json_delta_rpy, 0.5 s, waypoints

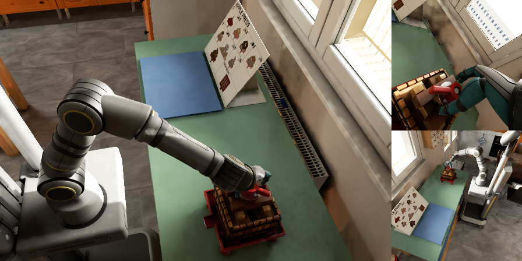R 530 -80 231, 0 1 -100, 94 34 0, 70, tips 12 -2 104, 18 80 105, 4 81 105. Base. Camera 290 -447 987, 14 61 -78, 98 -22 1

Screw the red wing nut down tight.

{"arm": {"position": {"x": 2.0, "y": 1.1, "z": 0.5}, "rotation": {"roll": -0.1, "pitch": 0.1, "yaw": -33.0}, "thumb": {"thumb_x": -0.1, "thumb_y": 0.3, "thumb_z": 0.0}, "index": {"index_x": -0.4, "index_y": 0.4, "index_z": -0.5}, "middle": {"middle_x": -0.7, "middle_y": -0.3, "middle_z": 0.0}}, "base": {"forward": 0.0, "left": -0.1, "turn_left": 0.0}}
